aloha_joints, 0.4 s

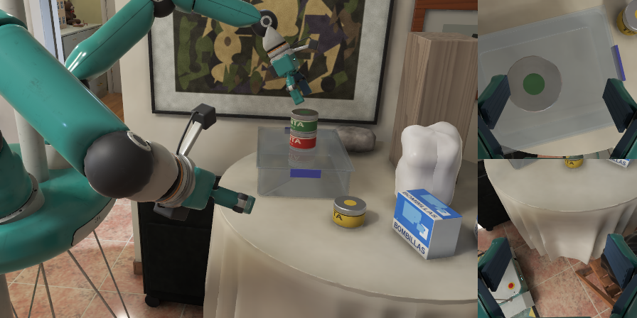R joints 31 27 88 45 71 66, 536 -300 261, 35 79 -51, 90 -44 -7, 96. L joints 13 35 70 -5 42 152, 677 347 247, 52 -12 -84, -22 -98 0, 96. Torso joints 514. Camera 629 -918 573, -10 92 -38, 99 11 2
[0.219, 0.607, 1.222, -0.090, 0.729, 2.649, 1.00, 0.537, 0.472, 1.538, 0.778, 1.236, 1.146, 1.00, 0.514]

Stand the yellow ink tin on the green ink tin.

[0.073, 0.699, 1.211, -0.158, 0.651, 2.782, 1.00, 0.537, 0.470, 1.540, 0.778, 1.236, 1.145, 1.00, 0.514]
